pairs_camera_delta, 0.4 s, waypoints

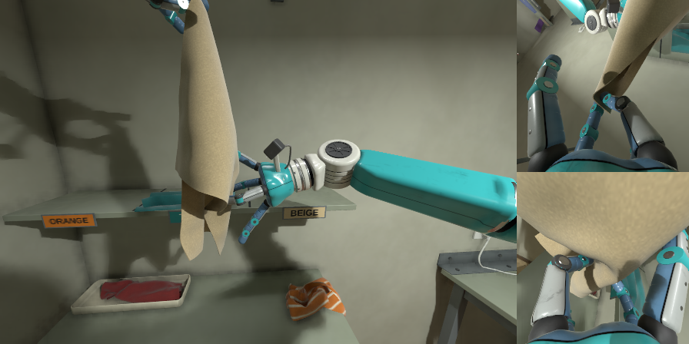R -64 44 317, -96 27 2, -2 -15 99, 41, tips 0 -27 123, 93 0 111, 0 28 123, -92 0 112. L -80 -211 215, 69 34 64, -43 90 -2, 0, tips 0 4 125, 75 0 122, 0 -5 127, -75 0 122. Base. Head 0 12. Camera 1327, 0 -98 -21

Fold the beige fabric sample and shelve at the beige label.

R: position x=+29 y=+3 z=+1 rotation rx=+0.7 ry=+2.2 rz=+5.3 grip=-1 thumb thumb_x=+0 thumb_y=+0 thumb_z=+0 index index_x=+3 index_y=+0 index_z=-2 middle middle_x=+0 middle_y=-1 middle_z=+0 ring ring_x=-4 ring_y=+0 ring_z=-4 | L: position x=+0 y=+1 z=+2 rotation rx=+7.9 ry=+8.4 rz=+8.1 thumb thumb_x=+0 thumb_y=-32 thumb_z=-28 index index_x=+1 index_y=+0 index_z=-1 middle middle_x=+0 middle_y=+48 middle_z=-45 ring ring_x=+0 ring_y=+0 ring_z=+0 | base forward=+0 left=+0 turn_left=+0.0 | head pan=+0.0 tilt=+0.1
